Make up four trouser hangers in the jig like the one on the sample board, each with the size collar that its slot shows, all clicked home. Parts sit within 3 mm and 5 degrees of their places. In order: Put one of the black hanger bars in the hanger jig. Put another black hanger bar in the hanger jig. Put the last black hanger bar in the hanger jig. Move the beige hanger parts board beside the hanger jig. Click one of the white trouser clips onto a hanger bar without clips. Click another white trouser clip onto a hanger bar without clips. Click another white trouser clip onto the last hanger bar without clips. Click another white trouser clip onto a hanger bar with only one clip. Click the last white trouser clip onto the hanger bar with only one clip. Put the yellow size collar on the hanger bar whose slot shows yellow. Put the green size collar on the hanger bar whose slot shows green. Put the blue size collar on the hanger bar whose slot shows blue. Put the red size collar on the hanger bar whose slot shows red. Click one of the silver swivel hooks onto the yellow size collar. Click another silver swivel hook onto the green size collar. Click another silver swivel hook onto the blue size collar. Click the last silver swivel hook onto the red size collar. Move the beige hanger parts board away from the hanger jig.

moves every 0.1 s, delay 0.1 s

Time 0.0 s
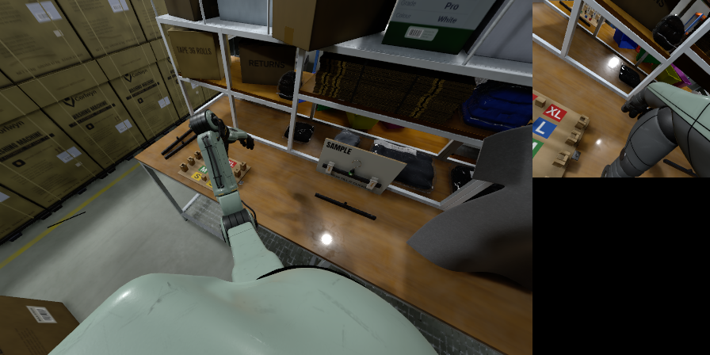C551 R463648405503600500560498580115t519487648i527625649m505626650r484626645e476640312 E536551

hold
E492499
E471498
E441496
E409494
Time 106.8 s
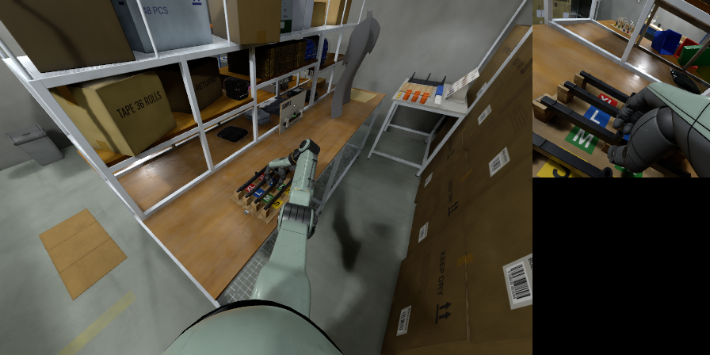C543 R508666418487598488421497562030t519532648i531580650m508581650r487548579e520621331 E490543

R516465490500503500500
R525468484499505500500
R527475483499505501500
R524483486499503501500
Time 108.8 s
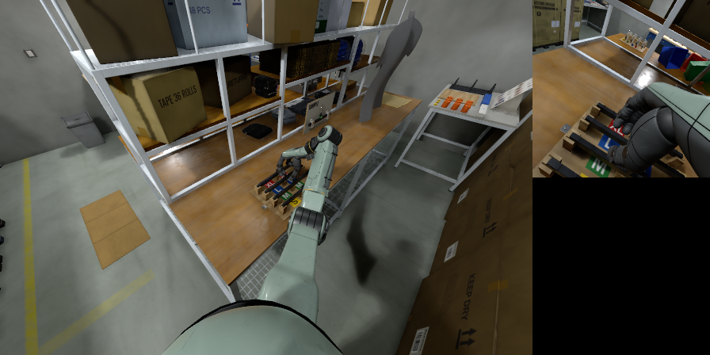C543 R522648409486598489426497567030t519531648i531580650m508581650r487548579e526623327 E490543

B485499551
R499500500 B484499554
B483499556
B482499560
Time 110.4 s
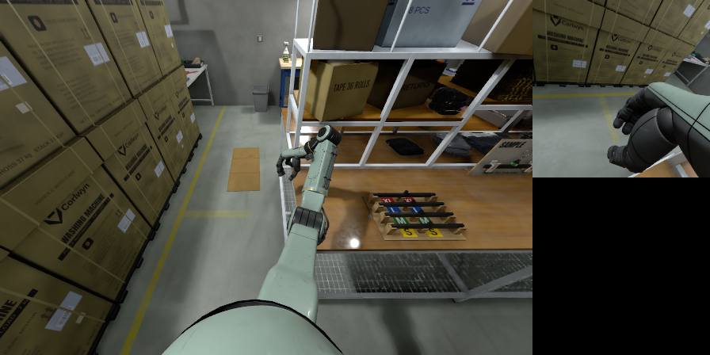C543 R521648410486598489426497567030t519531648i531580650m508581650r487548579e525623327 E490543

B482499560
B483499558
B484499556
R501500500 B484499553
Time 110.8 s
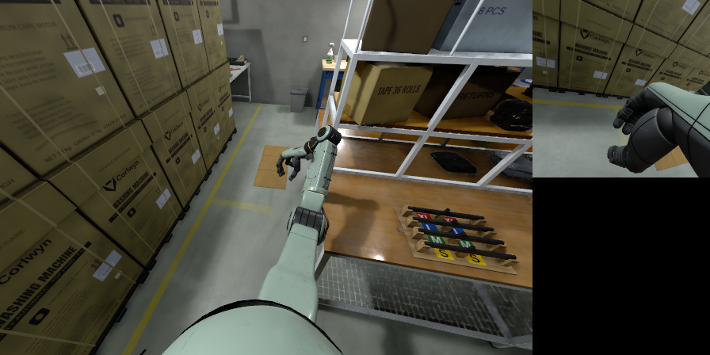C543 R521648410486598489426497567030t519531648i531580650m508581650r487548579e525624327 E490543

B485499549
B487499546
B488499542
B489499538
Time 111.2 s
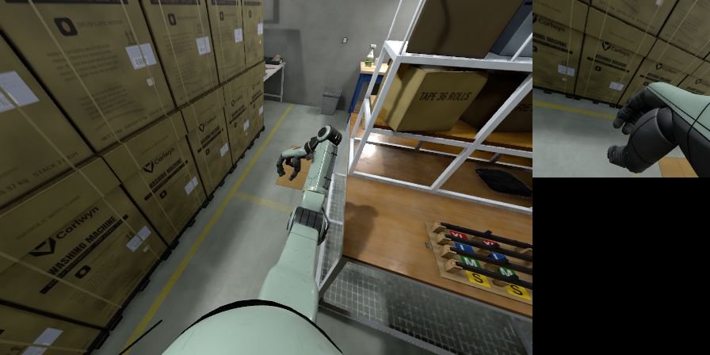C543 R522648410486598489426497567030t519531648i531580650m508581650r487548579e526623327 E490543

B491499533
B492499529
R501500500 B493499524
B494499519
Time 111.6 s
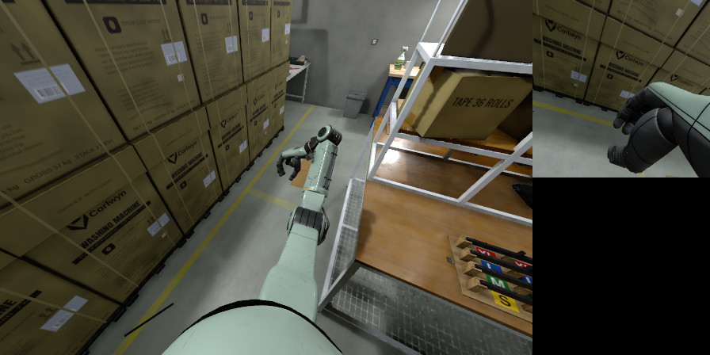C543 R522648409486598489426497567030t519531648i531580650m508581650r487548579e527623327 E490543

B496499514
R501500500 B498499509
hold
hold
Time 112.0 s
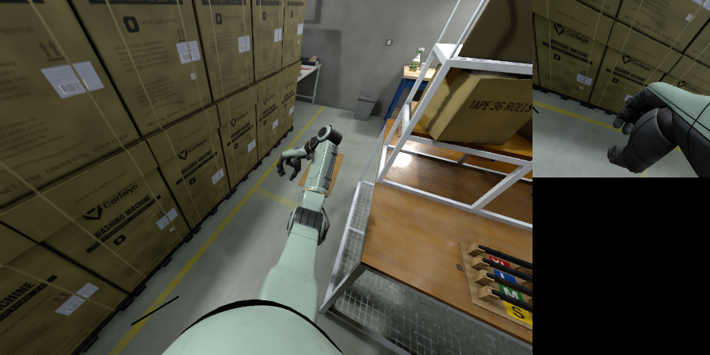C543 R522648409486598489426497567030t519531648i531580650m508581650r487548579e528623327 E490543

B504499500
B507499499
B510499499
B512499498
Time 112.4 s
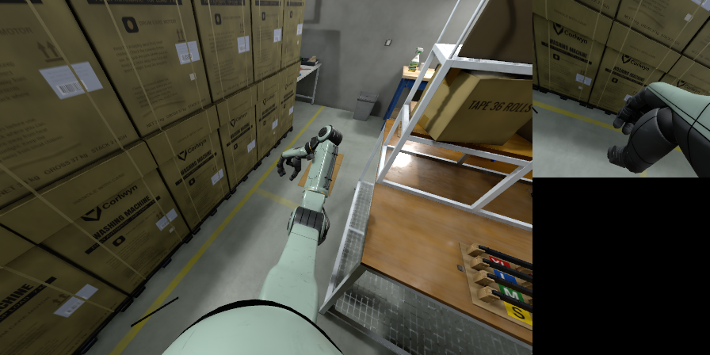C543 R522648410486598489426497567030t519531648i531580650m508581650r487548579e528623328 E490543

B515499498
B517499498
B520499497
B523499497
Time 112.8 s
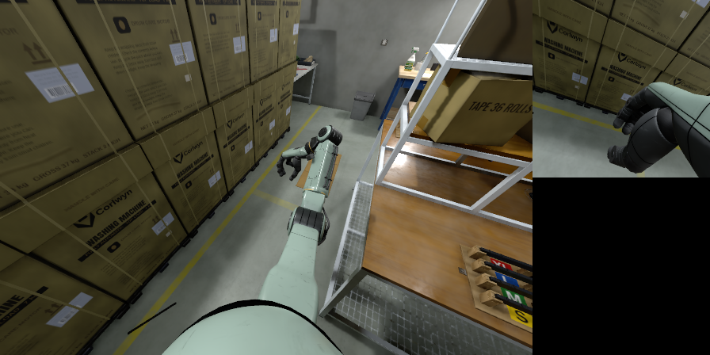C543 R522648410486598489426497567030t519531648i531580650m508581650r487548579e528623328 E490543

B526500498
B528500498
B530500496
B533500495
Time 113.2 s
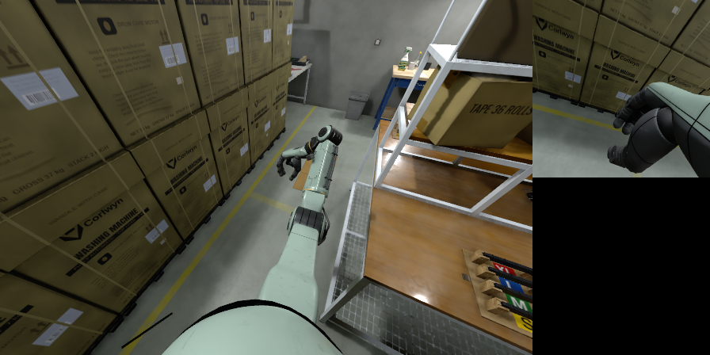C543 R522648409486598489426497567030t519531648i531580650m508581650r487548579e528623329 E490543

B536500495
B538500493
B540500492
R500500500 B542500490
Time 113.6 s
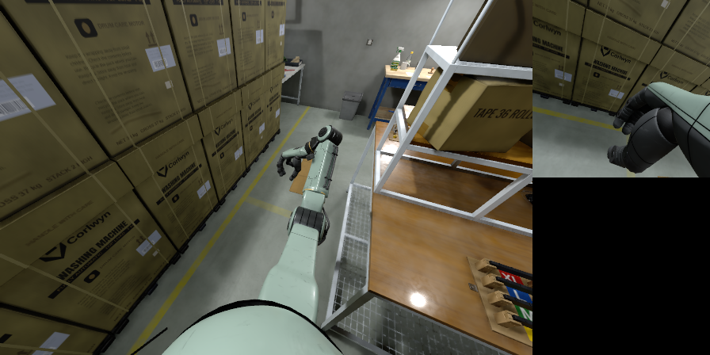C543 R522648409486598489426497567030t519531648i531580650m508581650r487548579e528623329 E490543

B544500489
B547500488
B549500486
B550500485
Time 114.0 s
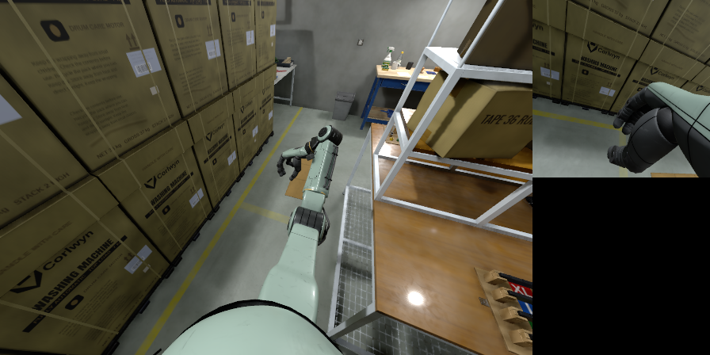C543 R522648410486598489426497567030t519531648i531580650m508581650r487548579e528623330 E490543

B552500484
B554500482
B555500481
B557500480
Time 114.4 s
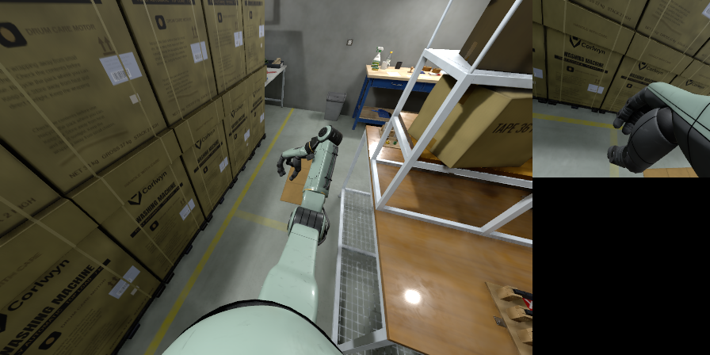C543 R522648409486598489426497567030t519531648i531580650m508581650r487548579e528623330 E490543

R501500500500501500500 B559500478
B560500477
B561500477
B562499476
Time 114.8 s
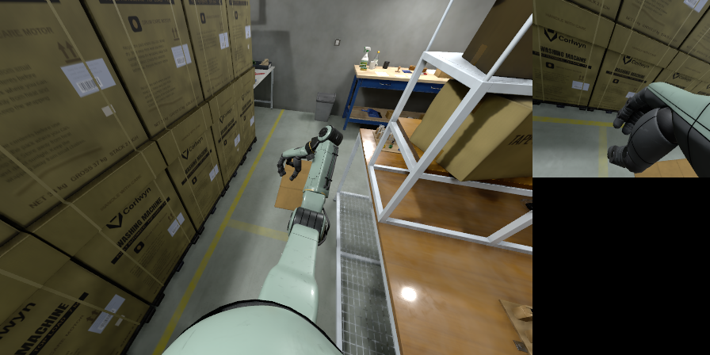C543 R522648409486598489427497568030t519531648i531580650m508581650r487548579e528624330 E490543

B563499475
B564499477
B565499477
B566499476
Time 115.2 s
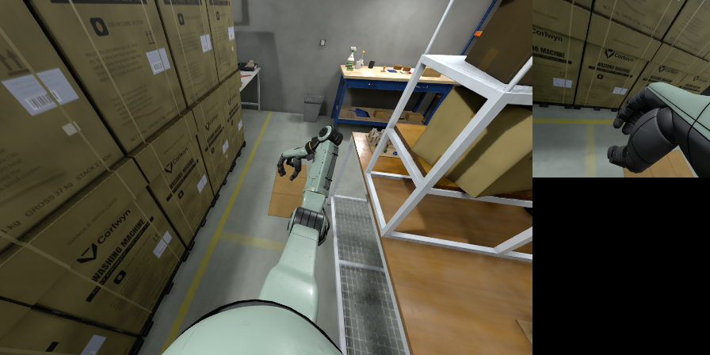C543 R522648409486598489427497568030t519531648i531580650m508581650r487548579e528624330 E490543

B566499476
B566499475
B566499475
B567498475
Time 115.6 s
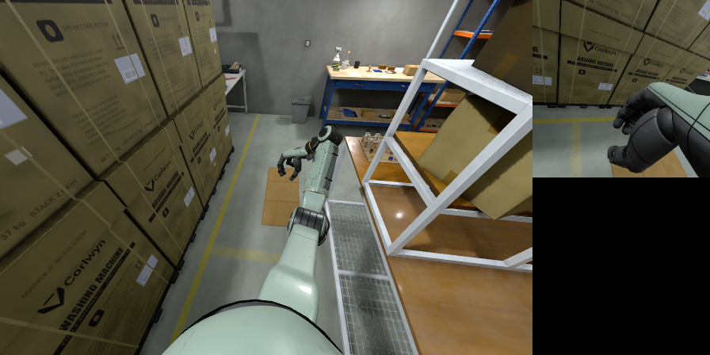C543 R522648409486598489427497568030t519531648i531580650m508581650r487548579e528624330 E490543

B568498475
B568499478
B567499478
B567498475
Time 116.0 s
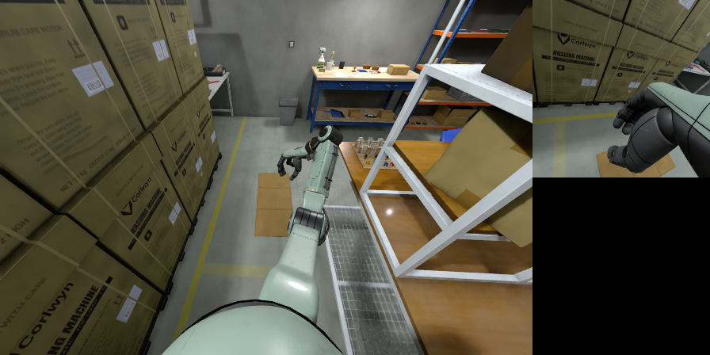C543 R522648409486598489427497568030t519531648i531580650m508581650r487548579e528624330 E490543

B567498475
B566499478
B565499478
B565498476
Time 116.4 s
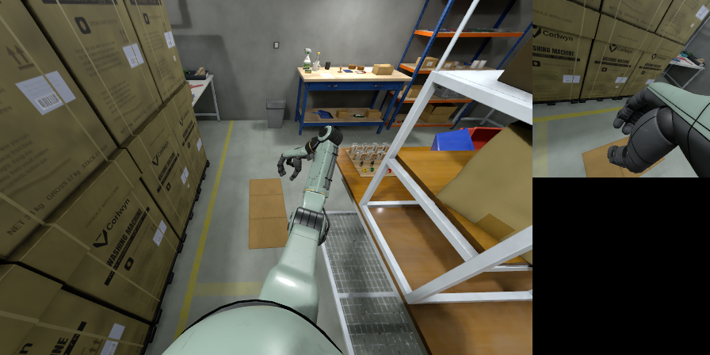C543 R522648409486598489427497568030t519531648i531580650m508581650r487548579e528624330 E490543

B564498477
B563499479
B562499480
B561499478
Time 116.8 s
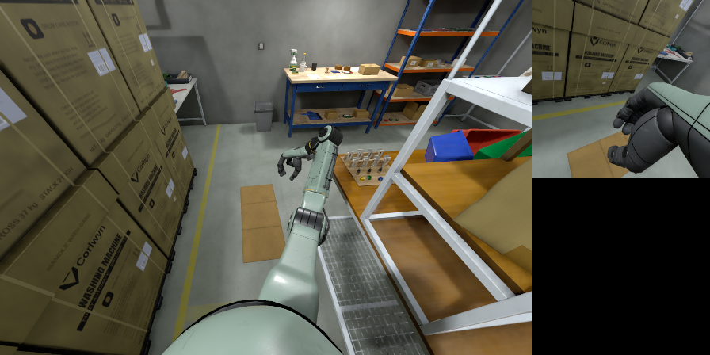C543 R522648409486598489427497568030t519531648i531580650m508581650r487548579e528624330 E490543

B560498478
B558499479
B556499482
R498500500 B555499481
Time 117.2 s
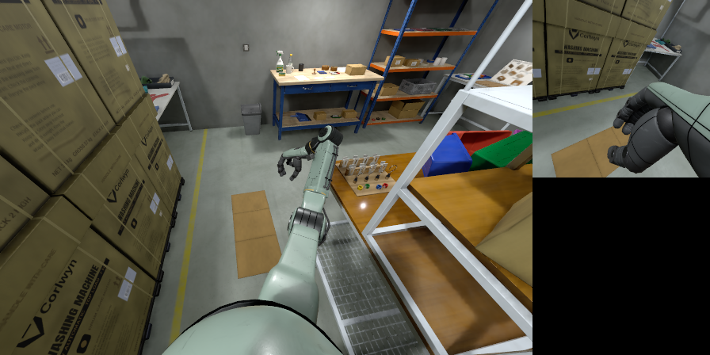C543 R522648409486598489427497568030t519531648i531580650m508581650r487548579e528624329 E490543

R500500499 B554499481
R500500500 B552499482
B550499482
B548499483
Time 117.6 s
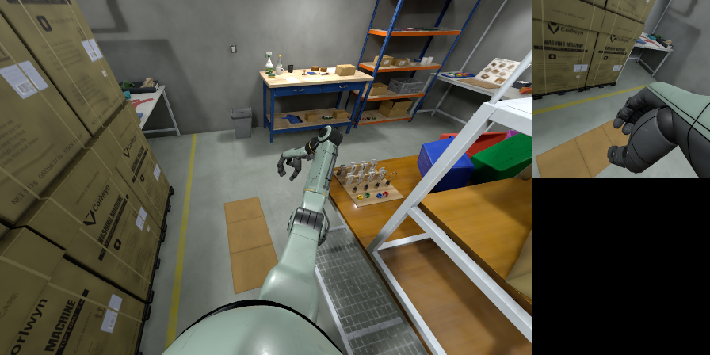C543 R522648409486598489427497568030t519531648i531580650m508581650r487548579e528624329 E490543

B546499484
B544499485
B542499486
B540499487
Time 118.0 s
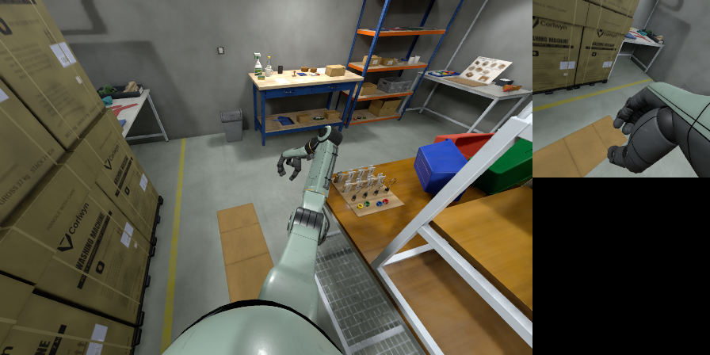C543 R522648409486598489427497568030t519531648i531580650m508581650r487548579e528624329 E490543

B537499488
B535499488
B532499489
B530499491
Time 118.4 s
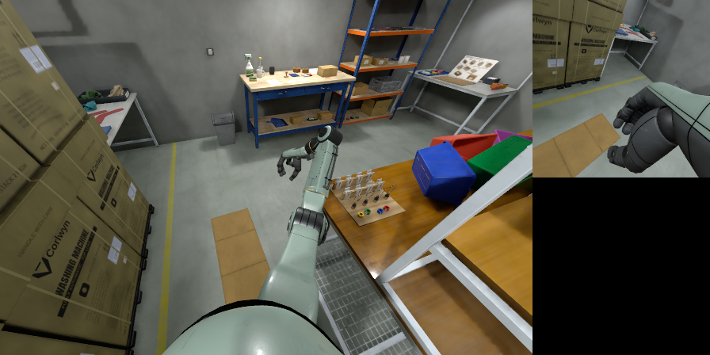C543 R522648409486598489427497568030t519531648i531580650m508581650r487548579e528624328 E490543

B527499492
B525500493
B522500494
B519500493
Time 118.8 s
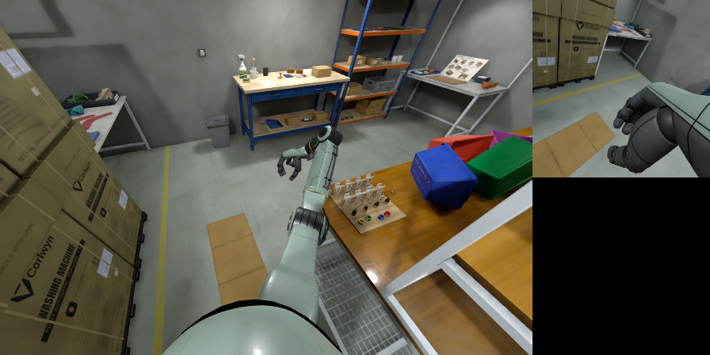C543 R522648409486598489427497568030t519531648i531580650m508581650r487548579e528624328 E490543

B517500493
R500499499 B514500494
B511500495
B509500496
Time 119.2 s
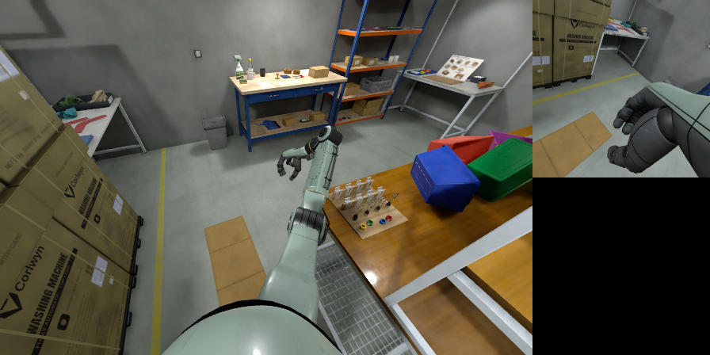C543 R522648409486598489427497568030t519531648i531580650m508581650r487548579e528624327 E490543

B506500496
hold
hold
hold
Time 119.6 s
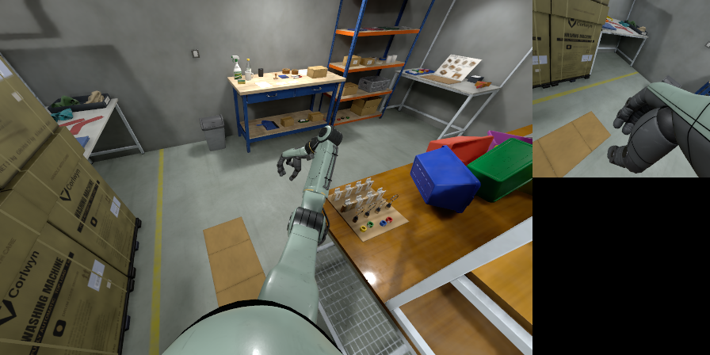C543 R522648409486598489427497568030t519531648i531580650m508581650r487548579e528624327 E490543

hold
hold
hold
R506493498
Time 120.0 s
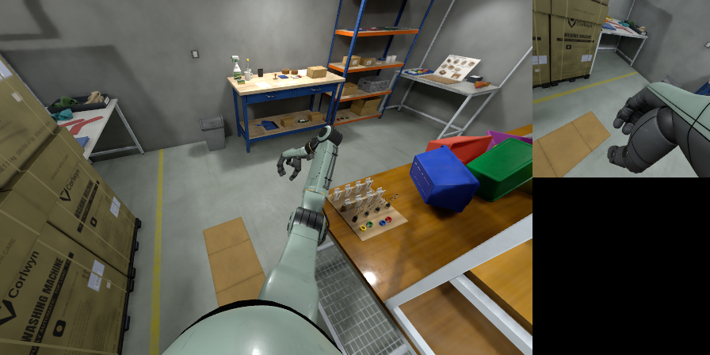C543 R522648409486598489427497568030t519531648i531580650m508581650r487548579e528624327 E490543

R514486496500501500500
R526487492500503500500
R536491488500504500500
R543495485500506500500
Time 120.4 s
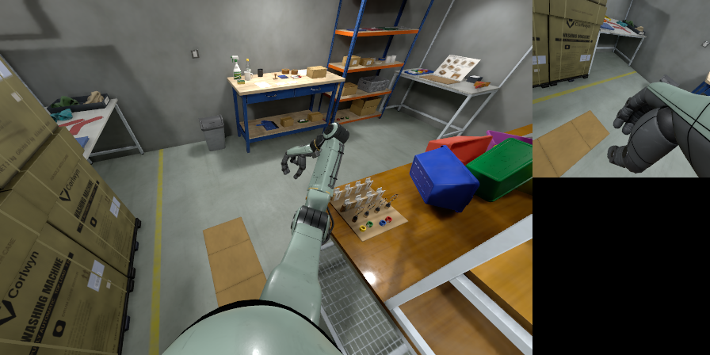C543 R531643407486598490429497570030t519531648i531580650m508581650r487548579e534622325 E490543

R545498485500508500500
R546500484500509500500
R547500484500509500500
R547502483499509500500
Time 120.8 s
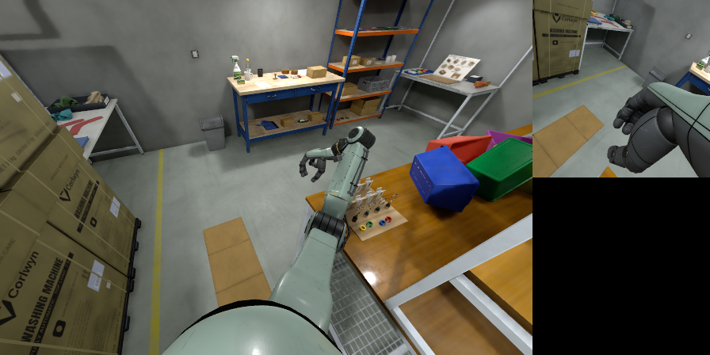C543 R551642400484598492438496578030t519531648i531580650m508581650r487548579e544623319 E490543

R546503483499509500500
R545504484500509499500
R544504485500509499500
R544505485500509500500
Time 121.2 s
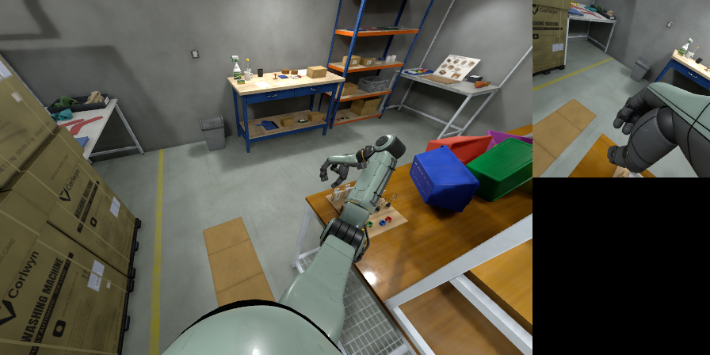C543 R571644393483598494450497586030t519531648i531580650m508581650r487548579e553622313 E490543

R544507486500509500500
R545508486500508499500
R544507486500506499500
R538506487500504499500
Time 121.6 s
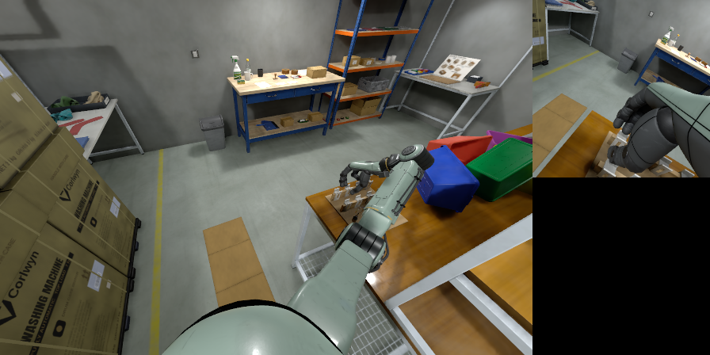C543 R591647386482598496461497592030t519531648i531580650m508581650r487548579e562617307 E490543

R529506491
R515503495
hold
R499500500
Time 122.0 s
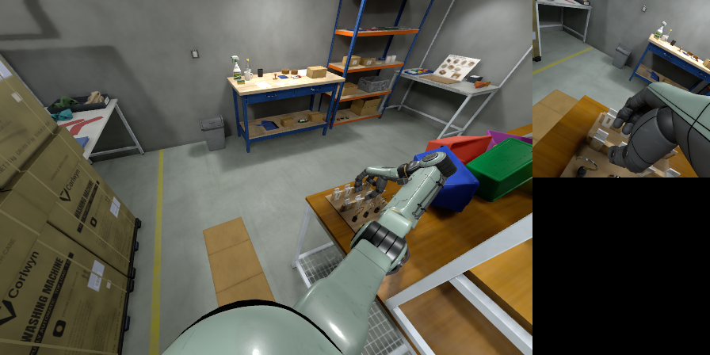C543 R601649383483598496463497593030t519531648i531580650m508581650r487548579e566613306 E490543

hold
B501500500
B508500498
B521500495
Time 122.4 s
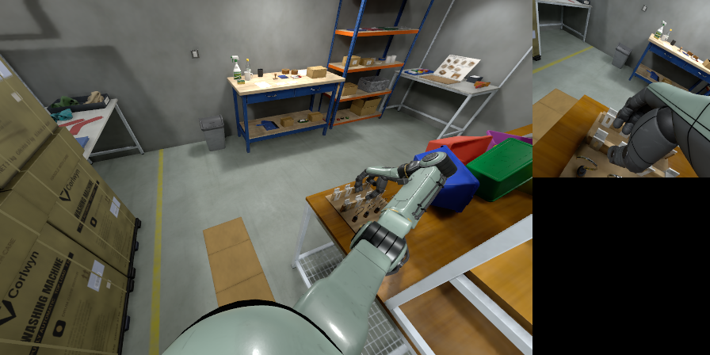C543 R601649383483598497463497593030t519531648i531580650m508581650r487548579e566613307 E490543

B534500492
B543500490
B545500489
B540500490
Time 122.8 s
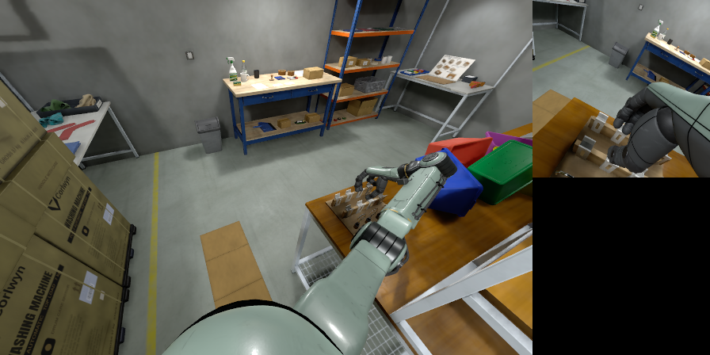C543 R601649383483598496463497593030t519531648i531580650m508581650r487548579e566613308 E490543

B529500492
B517500494
hold
hold
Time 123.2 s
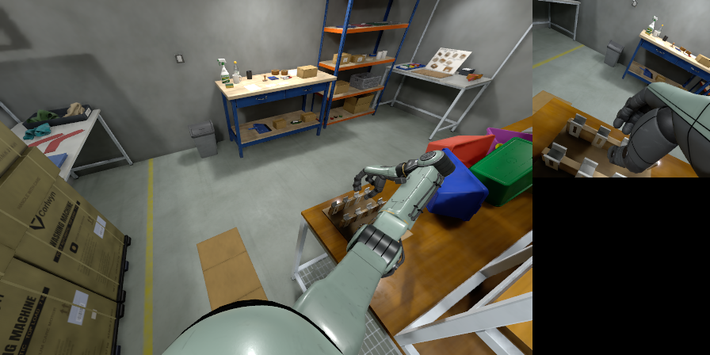C543 R592652381481598496463497593030t519531648i531580650m508581650r487548579e550619302 E490543

R485490493
hold
R506492503
R508503504500500501500
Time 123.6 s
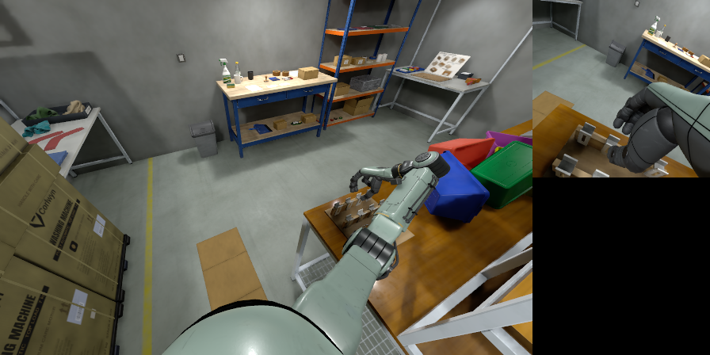C543 R595648383484599497463497593030t519531648i531580650m508581650r487548579e559619306 E490543

hold
hold
hold
R492495493
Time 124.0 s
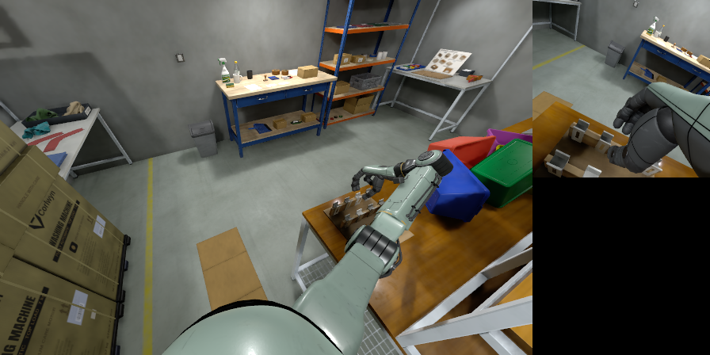C543 R593650381482598496463497593030t519531648i531580650m508581650r487548579e554619303 E490543

R499499488502500496500
R510508485502499493500
R516520484503499489500
R514526483504499487500
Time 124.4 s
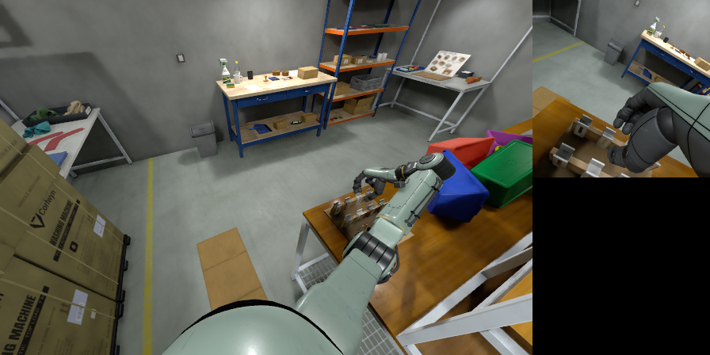C543 R598652377490600499462497593030t519531648i531580650m508581650r487548579e554626300 E490543

R507525488503499490500
R501519495502499495500
R499512499501499498500
hold
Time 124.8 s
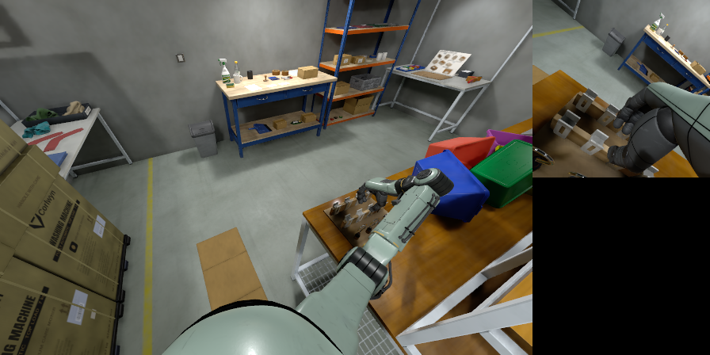C543 R602662374502600503461498592030t519531648i531580650m508581650r487548579e552633296 E490543

hold
hold
R499501499
R500504499
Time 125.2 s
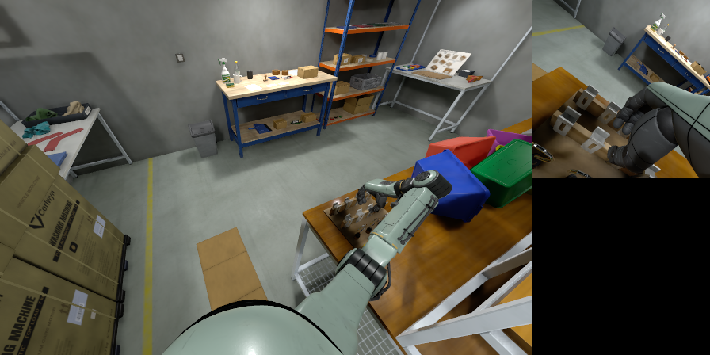C543 R602662374503600503461498592030t519531648i531580650m508581650r487548579e551632296 E490543

R500504499
hold
hold
hold
